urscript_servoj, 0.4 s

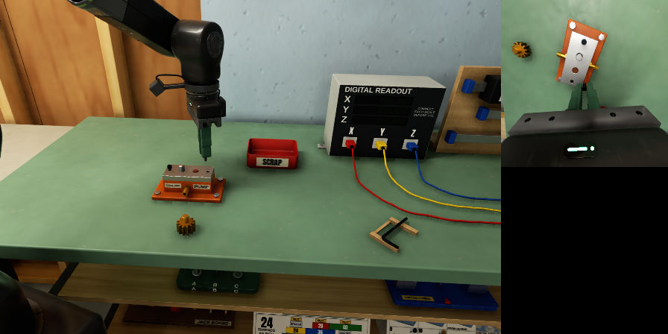R joints 9 30 90 0 60 -141, 504 -138 91, 0 0 -100, 75 66 0, 9. Torso joints 439. Camera -69 -455 415, 82 30 -49, 35 -94 2
servoj([0.1615, 0.5236, 1.5659, 0.0022, 1.0539, -2.4579])
rq_move(235)
set_torso([0.439])

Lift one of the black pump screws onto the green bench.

servoj([0.0872, 0.5787, 1.5083, -0.0023, 1.0506, -2.2435])
rq_move(242)
